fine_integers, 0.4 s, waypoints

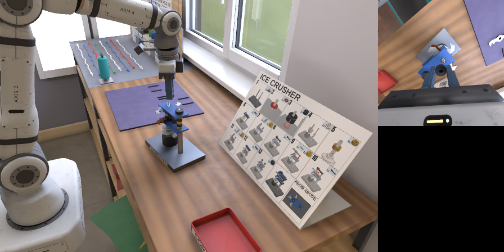R 503 119 224, 1 0 -100, 39 92 1, 25. Camera 266 -694 643, 29 79 -54, 94 -35 0
50279,11896,22440,6276,30685,78,2510

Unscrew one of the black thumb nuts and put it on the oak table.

55431,2004,21996,13417,28356,56,0
